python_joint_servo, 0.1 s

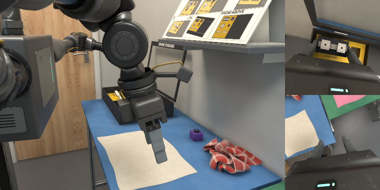R joints 148 61 -125 140 -77 15 -16, 397 -378 212, 26 0 -97, 0 -100 0, 60. L joints 112 73 -123 99 -47 -14 -59, 579 555 77, 57 8 -82, 14 -99 0, 88. Torso joints 645. Base. Camera 288 -730 434, 22 93 -30, 97 -23 1
right.servo_j([2.581, 1.065, -2.190, 2.440, -1.349, 0.260, -0.281])
right.gripper.move(0.060)
left.servo_j([1.956, 1.267, -2.153, 1.730, -0.827, -0.251, -1.036])
left.gripper.move(0.088)
torso.move(0.645)
base.move(0.000, 0.000, 0.000)

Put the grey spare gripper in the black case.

right.servo_j([2.582, 1.068, -2.190, 2.441, -1.350, 0.260, -0.282])
left.servo_j([1.953, 1.265, -2.151, 1.738, -0.826, -0.259, -1.028])
left.gripper.move(0.073)
